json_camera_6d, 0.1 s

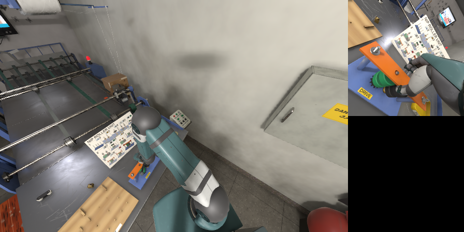R -238 337 859, 7 61 79, -88 -33 34, 38, tips 15 18 124, 24 71 125, 6 72 125. Base. Camera 993, 0 -72 -69
{"arm": {"position": [-0.238, 0.337, 0.859], "rotation": [-0.471, 0.716, -0.516, -0.879, -0.333, 0.340], "gripper": 0.038, "thumb": [0.015, 0.018, 0.124], "index": [0.024, 0.071, 0.125], "middle": [0.006, 0.072, 0.125]}, "base": [0.000, 0.000, 0.000]}

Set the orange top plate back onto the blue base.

{"arm": {"position": [-0.238, 0.337, 0.859], "rotation": [-0.471, 0.716, -0.515, -0.879, -0.333, 0.340], "gripper": 0.024, "thumb": [0.016, 0.025, 0.123], "index": [0.024, 0.067, 0.125], "middle": [0.006, 0.068, 0.124]}, "base": [0.000, 0.000, 0.000]}
